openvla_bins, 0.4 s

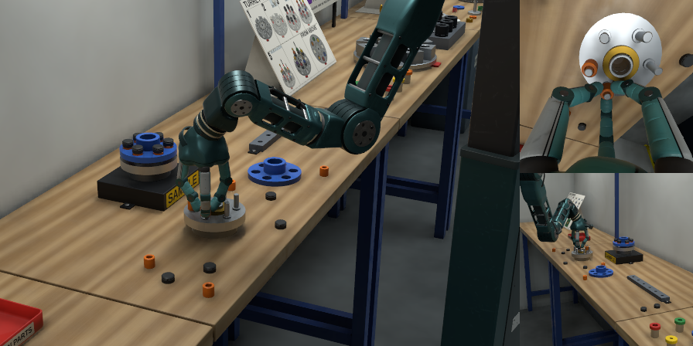R -104 62 1634, -1 92 39, 91 17 -38, 14, tips 0 -14 152, 14 8 152, -14 8 153. Base. Camera 760, 1 -92 -39

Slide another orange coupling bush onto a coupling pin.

128 130 128 128 128 128 38 128 119 131 138 134 132 117 134 132 128 128 128
